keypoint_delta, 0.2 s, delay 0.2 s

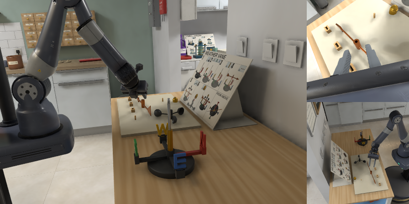R -79 313 1098, 18 64 75, 97 -1 -22, 36. Base. Camera 399, -2 30 95, 100 5 0

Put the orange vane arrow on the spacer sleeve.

R500501505499499499499499500 B500500500
